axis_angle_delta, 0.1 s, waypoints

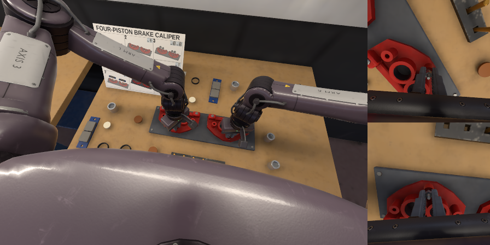R 384 -142 65, 0 0 -100, -20 98 0, 11. L 380 94 65, 0 0 -100, -81 58 0, 11. Base. Camera 115 10 691, 42 8 -90, 19 -98 0

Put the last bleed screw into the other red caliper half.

right position: 0.1 0.1 -0.2; rotation: 0.00 0.00 -1.00 40.0; gripper: 0.0
left position: -0.2 0.3 -0.2; rotation: 0.00 0.00 -1.00 36.5; gripper: 0.0
base: 0.0 0.0 0.0
